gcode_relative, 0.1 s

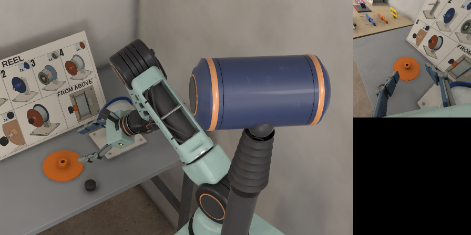R 581 -50 850, 65 38 -66, 70 -64 33, 85. Base. Camera -378 738 2218, 43 -56 -71, -75 -66 7

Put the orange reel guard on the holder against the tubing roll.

G91 G1 X3.7 Y6.1 Z-4.0 A2.6 B1.6 C-3.0 S85.3
